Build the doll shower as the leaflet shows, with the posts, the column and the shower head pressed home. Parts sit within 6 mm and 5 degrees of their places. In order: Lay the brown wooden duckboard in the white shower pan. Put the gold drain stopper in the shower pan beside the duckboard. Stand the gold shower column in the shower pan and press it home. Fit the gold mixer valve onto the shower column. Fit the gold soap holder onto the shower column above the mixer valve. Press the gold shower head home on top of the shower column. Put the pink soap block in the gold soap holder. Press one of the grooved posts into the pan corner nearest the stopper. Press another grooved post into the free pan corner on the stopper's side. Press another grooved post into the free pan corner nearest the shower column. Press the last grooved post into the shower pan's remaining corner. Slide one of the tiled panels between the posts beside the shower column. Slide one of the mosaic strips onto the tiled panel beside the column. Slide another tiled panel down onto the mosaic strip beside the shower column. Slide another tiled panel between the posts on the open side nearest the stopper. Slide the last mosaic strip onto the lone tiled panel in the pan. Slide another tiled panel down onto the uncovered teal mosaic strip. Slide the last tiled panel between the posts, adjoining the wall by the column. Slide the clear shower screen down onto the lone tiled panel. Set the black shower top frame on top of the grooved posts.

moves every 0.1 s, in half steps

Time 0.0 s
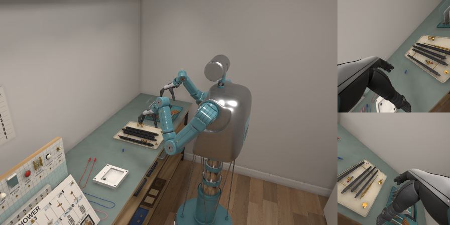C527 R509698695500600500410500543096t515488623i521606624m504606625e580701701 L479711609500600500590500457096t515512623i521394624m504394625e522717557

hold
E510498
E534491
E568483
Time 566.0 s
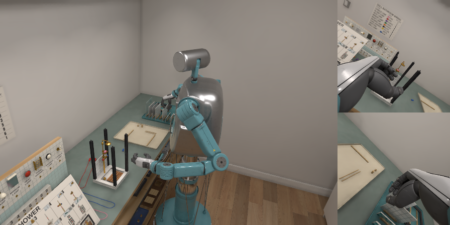C527 R507737731492600502404492528013t515533625i521560625m504561625e602673706 L475713526479526594598500522031t515477625i521430625m504430625e577703507

R540546540499508502500
R536554544500508500500
R527556540e492502507
R520556536
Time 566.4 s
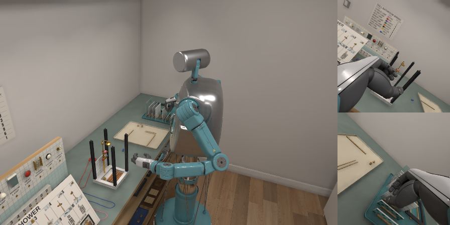C527 R514748739492600502406492533013t515533625i521560625m504561625e602673706 L475713526479526594598500522031t515477625i521430625m504430625e577703507

R518556535e483518505
R518552535e489560476
R517550526e491582457
R512546517e487574459
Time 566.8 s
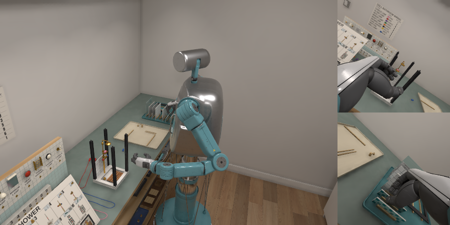C527 R518759746492600502406492533013t515533625i521560625m504561625e599683703 L475713526479526594598500522031t515477625i521430625m504430625e577703507

R507538511e484556469
R502528507e487538477
R500520503
R500514500e493516489
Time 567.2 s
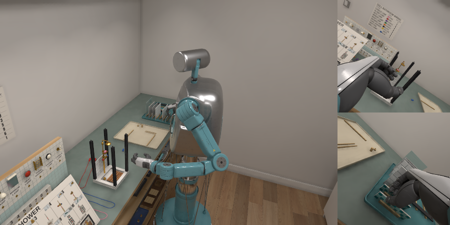C527 R519765748492600502406492533013t515533625i521560625m504561625e596692698 L475713526479526594598500522031t515477625i521430625m504430625e577703507

R500508500
hold
hold
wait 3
R500502500
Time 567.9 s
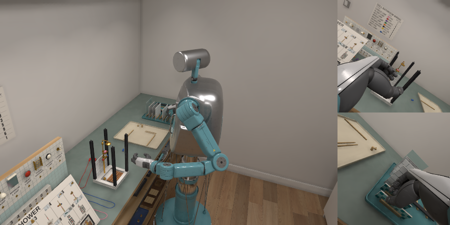C527 R519767748492600502406492533013t515533625i521560625m504561625e595693697 L475713526479526594598500522031t515477625i521430625m504430625e577703507

R499506502
R499508502e493514492
R499510502
R499512502
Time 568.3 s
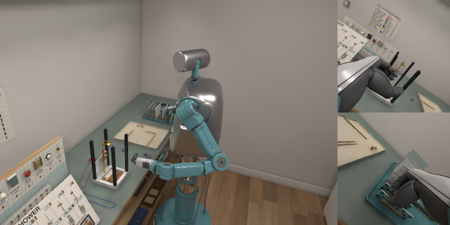C527 R519768748492600502406492533013t515533625i521560625m504561625e594695696 L475713526479526594598500522031t515477625i521430625m504430625e577703507

R500512500e492512491
R500512500
R500512500
R500512500
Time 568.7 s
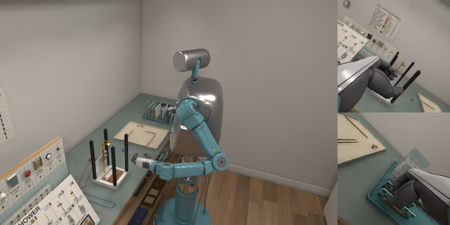C527 R519771748492600502406492533013t515533625i521560625m504561625e592697695 L475713526479526594598500522031t515477625i521430625m504430625e577703507

R500512500e492514491
R500510500
R500506500
hold
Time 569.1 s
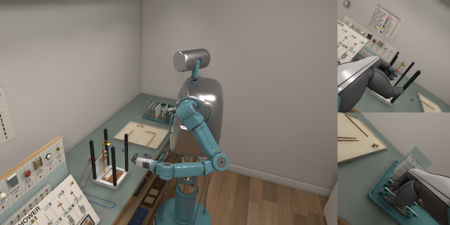C527 R519773748492600502406492533012t515533625i521560625m504560625e591699694 L475713525479526594598500522031t515477625i521430625m504430625e577703507

hold
Rm500502501
Rt500506500i500496500m500497501
Ri500495500
Rt500506500m500496500
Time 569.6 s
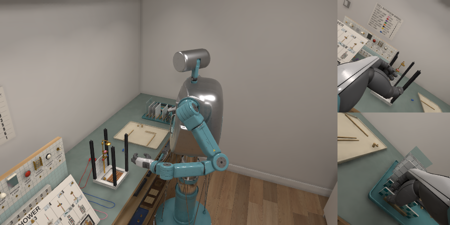C527 R519773748492600502406492533006t515536625i521558625m504558626e591699694 L475713526479526594598500522031t515477625i521430625m504430625e577703507

Rt500505500i500495500m500494500
Rt500505500i500495500
Rt500500499i500495500m500499500
Rt500506498i500498499m500499499
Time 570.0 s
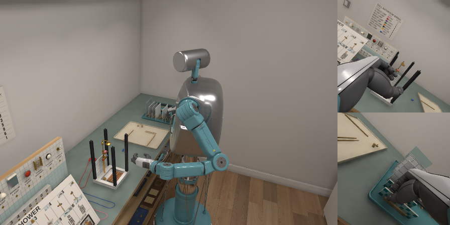C527 R519773748492600502406492533001t515538625i521554626m504554626e591699694 L475713525479526594598500522031t515477625i521430625m504430625e577703507

Rt501511496i500496498m500498498
Rt501515495i499494497m500497498
hold
Ri499492497m500495498
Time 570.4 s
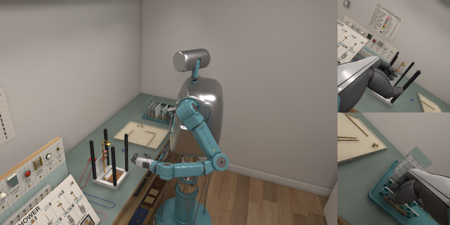C527 R519773748492600502406492533000t515540624i521554626m504555625e591699694 L475713526479526594598500522031t515477625i521430625m504430625e577703507

hold
hold
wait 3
R500496500
R500494500
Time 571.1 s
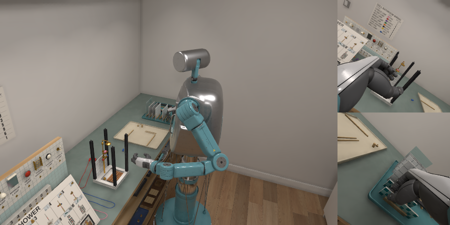C527 R519773748492600502406492533000t515540624i521554626m503554626e591699694 L475713526479526594598500522031t515477625i521430625m504430625e577703507

R500490500
R500484500
R500476500e515480510
R498468496e522470515
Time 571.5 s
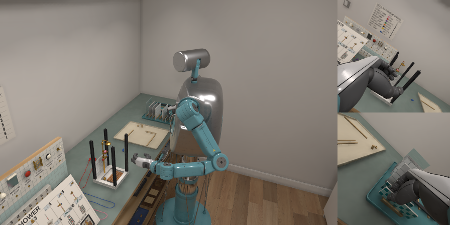C527 R519769748492600502406492533000t515540624i521554626m503554626e593697695 L475713526479526594598500522031t515477625i521430625m504430625e577703507

R497458490
R496448486e529460515
R494440485e530444524
R492436481e529438525
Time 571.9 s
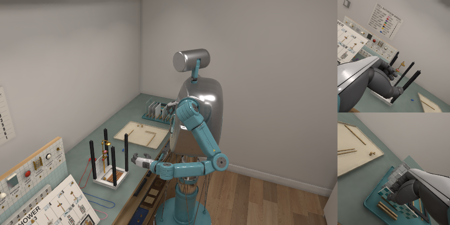C527 R518757745492600503406492533000t515540624i521554626m503554626e599688699 L475713526479526594598500522031t515477625i521430625m504430625e577703507

R493436479e525444520
R492436478e522448517
R492436478500498500500e519450515
R489438478500496500500e513446516
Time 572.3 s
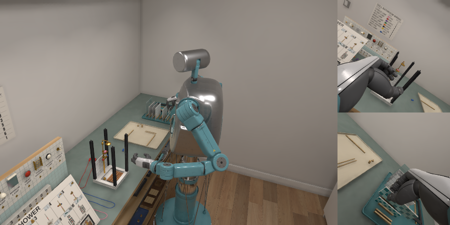C527 R516743740492600503406492532000t515540624i521554626m503554626e604676702 L475713526479526594598500522031t515477625i521430625m504430625e577704507

R487446477499490502500
R483454476499482502500
R479462475500474500500
R473468476500468500500
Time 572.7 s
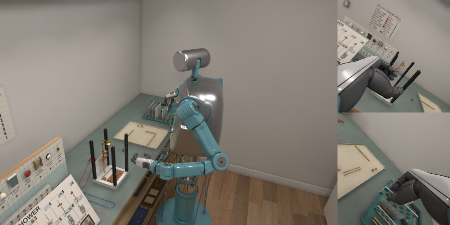C527 R512734735492600501402491518000t515540624i521554626m503554626e604668706 L475713526479526594598500522031t515477625i521430625m504430625e577703507

R471472475500464500500
R471474475500464500500e480492522
R471474475500462500500
R471474475500462500500
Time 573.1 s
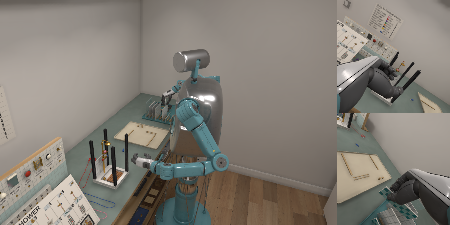C527 R506728729492600499401492490000t515540624i521554626m503554626e600665711 L475713525479526594598500522031t515477625i521430625m504430625e577704507

R470474476499464502500
R470476476499464502500
R470476476500462500500
R470474474500462500500
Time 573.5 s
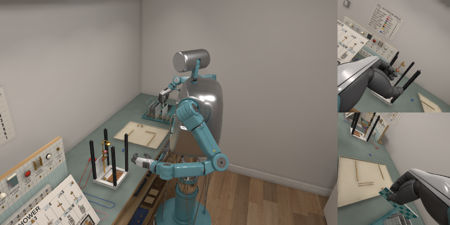C527 R500724725491600497406491467000t515540624i521554626m503554626e593664716 L475713526479526594598500522031t515477625i521430625m504430625e577704507

R471474475498464499500
R471474475498464499500
R470476474500464500500
R470476474500462500500
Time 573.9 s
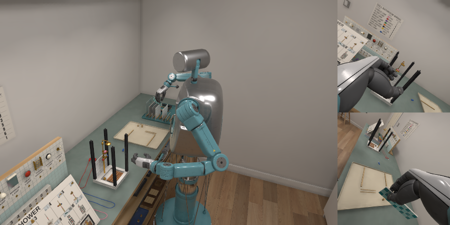C527 R493717718493600494421491440000t515540624i521554626m503554626e583661722 L475713526479526594598500522031t515477625i521430625m504430625e577704507

R471474475500462500500
R471474475500464500500
R471474472500464500500e444464519
R471474472500464500500
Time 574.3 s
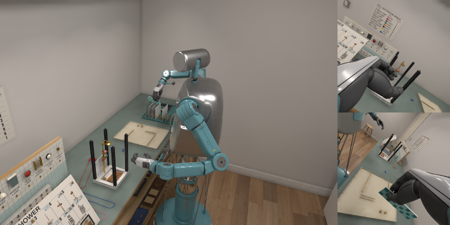C527 R488713713495600493437491423000t515540624i521554626m503554626e572655726 L475713526479526594598500522031t515477625i521430625m504430625e577703507

R470474474500464500500
R471476475500462500500
R470476474500462500500e435474507
R470476474500464500500
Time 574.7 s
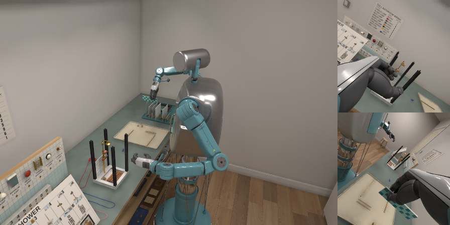C527 R481707707497600492464491407000t515540624i521554626m503554626e558648729 L475713526479526594598500522031t515477625i521430625m504430625e577703507

R470474474500464500500
R470472474500464500500e434478496 Le500496500
R470474474500462500500
R473476473500462500500
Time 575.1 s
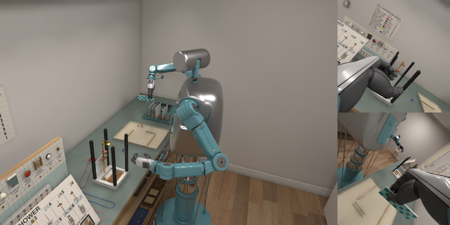C527 R475701702499600491491491401000t515540624i521554626m503554626e544643728 L475713526479526594598500522031t515477625i521430625m504430625e577703507

R470474474500464500500
R470474474500464500500
R470474474500464500500
R471474475500464500500
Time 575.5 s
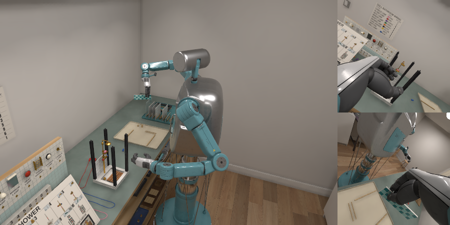C527 R469695696502600491518491402000t515540624i521554626m503554626e530640725 L475713526479526594598500522031t515477625i521430625m504430625e577703507

R473478476500468500500t501511496i500491496m501495497e442478474
R479482478500472500500
R484486485500480500500
R489490491500488500500
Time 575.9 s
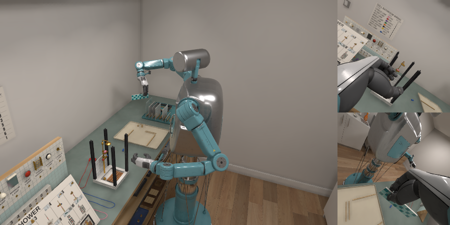C527 R465692692503600491535491407000t515539624i522553625m504554625e520636720 L475713525479526594598500522031t515477625i521430625m504430625e577703507

R495496496502494501500
hold
R500500500500500500500
hold
hold
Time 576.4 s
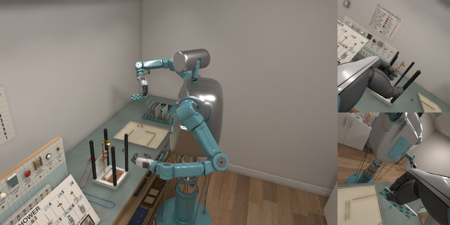C527 R464691692503600492537491408000t515539624i522553625m504554625e519636719 L475713526479526594598500522031t515477625i521430625m504430625e577703507

B500500501
B501501506
B502503515
B503505526
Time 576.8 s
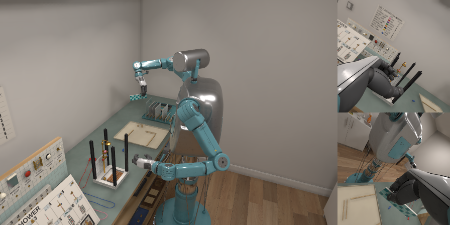C527 R462691689503600492539491408000t515539624i522553625m504554625e515636718 L476713524477526594597500524031t515477625i521430625m504430625e578703507

B504506537
B506508546
B507509554
B507511561
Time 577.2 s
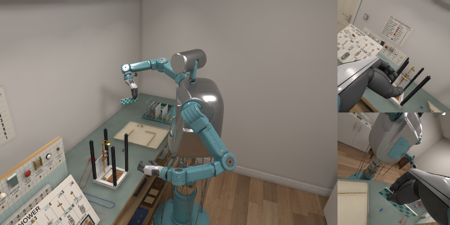C527 R444691669505600493553491416000t515539624i522553625m504554625e495636708 L484713508462526589592500540031t515477625i521430625m504430625e587703508

B508512567
R502498499 B508513572
B508513575
B509513576
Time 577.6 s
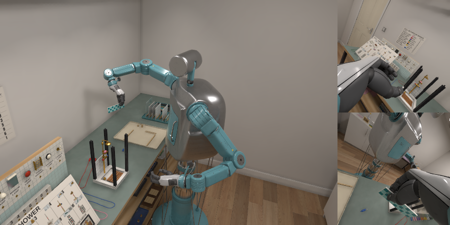C527 R425691637507600494571491430000t515539624i522553625m504554625e467636687 L501713489443526578580500559031t515477625i521430625m504430625e601703512

Rt502512496 B509513576
B508513574
B508513571
B508512566
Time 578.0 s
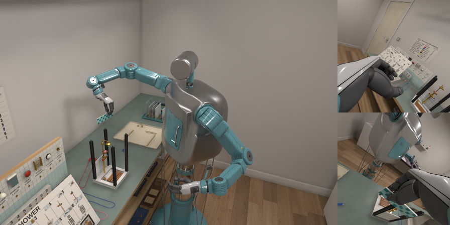C527 R414691601508600496585491448000t515539624i522553625m504554625e443636659 L521713475427526563565500576031t515477625i521430625m504430625e613703520

B507510560
B506509553
B505508544
B504506535
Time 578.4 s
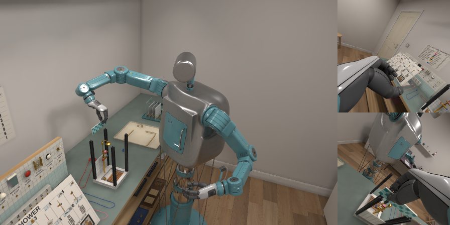C527 R411691576508600497592491462000t515539624i522553625m504554625e430636636 L537713467418526551552500585031t515477625i521430625m504430625e621703527

B503504525
B502502514
hold
hold
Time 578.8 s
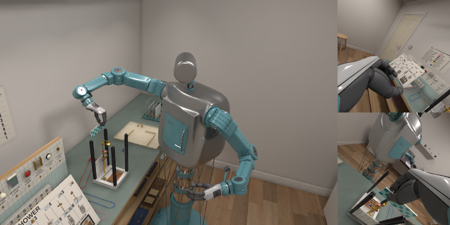C527 R411691570508600497593491465000t515539624i522553625m504554625e427636629 L541713466416526548549500587031t515477625i521430625m504430625e623703530

hold
hold
hold
R500502500
R500506500500500502500
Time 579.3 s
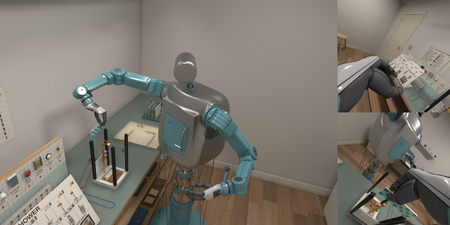C527 R411691570508600497593491465000t515539624i522553625m504554625e427636629 L541713466416526548549500587031t515477625i521430625m504430625e623703530

R502510500498502504500
R504512500498502506500
R502512500
R502512498500500502500
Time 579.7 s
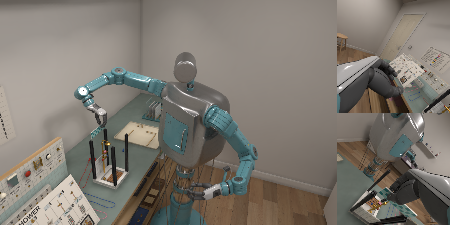C527 R411694570505600496593494465000t515539624i522553625m504554625e427637631 L541713466416526548549500587031t515477625i521430625m504430625e623703529

R500512498
R500510500
R500506500
R500504500
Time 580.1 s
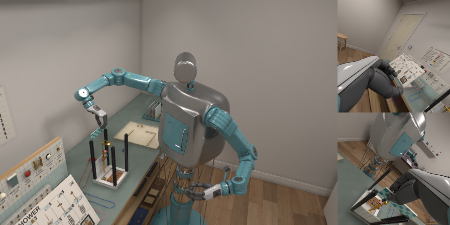C527 R411696570505600496593494464000t515539624i522553625m504554625e427637631 L541713466416526548549500587031t515477625i521430625m504430625e623703529

hold
hold
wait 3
R500502500
R500506500
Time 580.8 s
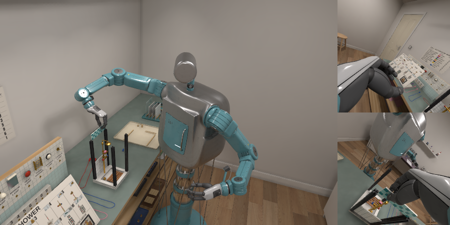C527 R411697570505600496593494465000t515539624i522553625m504554625e427638630 L541713466416526548549500587031t515477625i521430625m504430625e623703530

R500508500
R500508500
R500508500
R500508500
